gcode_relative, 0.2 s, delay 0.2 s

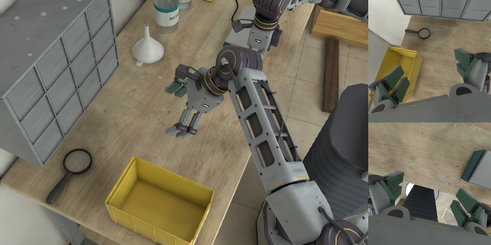R 508 18 1076, 0 0 -100, 0 -100 0, 112. L 624 325 1129, 53 22 -82, 46 -89 6, 109. Camera 390 833 1920, 21 -52 -83, -91 -42 4

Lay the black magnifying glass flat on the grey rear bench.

T2 G91 G1 X39.1 Y-4.9 Z-27.5 A2.8 B-2.5 C2.3 S108.5
